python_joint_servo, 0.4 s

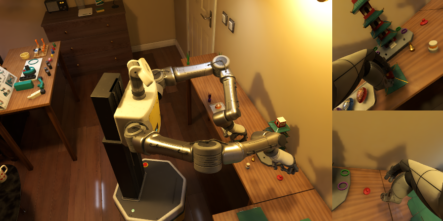R joints 105 52 -107 78 -103 50 -106, 778 -191 911, 9 4 -99, 97 -25 8, 44, tips 14 21 134, 26 81 135, 7 81 135, -11 44 71. L joints 92 38 -88 105 -123 84 -73, 587 39 809, 0 0 -100, -96 -28 0, 22, tips 15 -31 134, 26 -69 136, 7 -69 135, -11 -43 72. Torso joints 585. Base. Camera 424 -972 1995, -17 71 -68, 98 16 -8
right.servo_j([1.831, 0.905, -1.875, 1.356, -1.798, 0.874, -1.858])
right.gripper.move(0.044)
right.move_thumb(0.014, 0.021, 0.134)
right.move_index(0.026, 0.081, 0.135)
right.move_middle(0.007, 0.081, 0.135)
right.move_ring(-0.011, 0.044, 0.071)
left.servo_j([1.601, 0.670, -1.541, 1.832, -2.144, 1.462, -1.273])
left.gripper.move(0.022)
left.move_thumb(0.015, -0.031, 0.134)
left.move_index(0.026, -0.069, 0.136)
left.move_middle(0.007, -0.069, 0.135)
left.move_ring(-0.011, -0.043, 0.072)
torso.move(0.585)
base.move(0.000, 0.000, 0.000)

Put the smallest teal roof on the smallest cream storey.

right.move_thumb(0.014, 0.020, 0.134)
left.servo_j([1.608, 0.675, -1.536, 1.834, -2.135, 1.463, -1.279])
left.gripper.move(0.006)
left.move_thumb(0.016, -0.041, 0.131)
left.move_index(0.024, -0.063, 0.134)
left.move_middle(0.007, -0.063, 0.134)
left.move_ring(-0.011, -0.043, 0.069)
